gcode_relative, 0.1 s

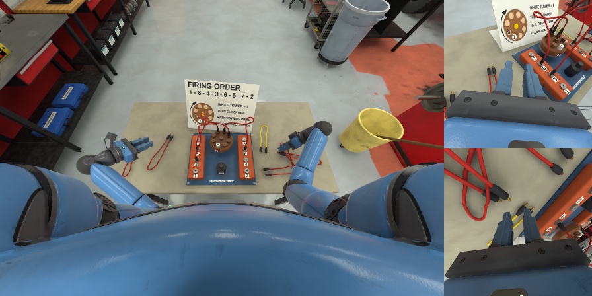R 476 -341 82, 2 49 -87, -67 66 35, 23. L 435 348 223, 67 -61 -43, -68 -74 0, 23. Base. Head 0 63. Camera 94 1 832, 45 0 -89, 0 -100 0

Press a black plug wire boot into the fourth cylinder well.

T1 G91 G1 X-2.8 Y-6.4 Z2.0 A-2.1 B-2.8 C4.9 S22.8
T2 G91 G1 X-0.4 Y0.1 Z-0.5
